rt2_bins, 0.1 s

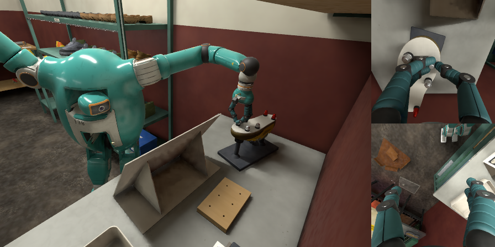R 365 -307 467, 0 0 -100, 0 100 0, 126, tips 0 -75 146, 12 74 147, -12 74 147. L 149 633 200, 0 0 -100, -74 -67 0, 2, tips 0 12 144, 12 -3 144, -12 -13 146. Base. Camera 850 333 600, -86 8 -51, 7 100 4

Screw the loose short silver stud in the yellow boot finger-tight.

0 128 128 128 128 128 128 0 128 128 128 128 128 128 128 128 128 128 126 128 127 128 128 255 128 128 128 128 128 128 128 128 128 128 128 128
